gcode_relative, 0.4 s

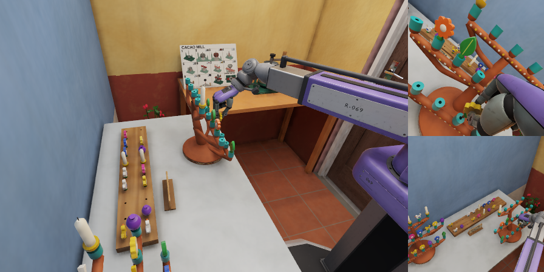R 448 -505 981, 7 1 -100, 100 7 7, 0, tips 15 40 121, 16 60 122, 7 32 71, -7 29 64, -17 31 56. Base. Camera 683 267 1468, -17 -78 -60, -98 18 4

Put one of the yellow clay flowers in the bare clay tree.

G91 G1 X1.2 Y0.2 Z-1.0
M100 (index) -0.1 -1.3 0.0
M100 (middle) 0.0 1.1 -0.7
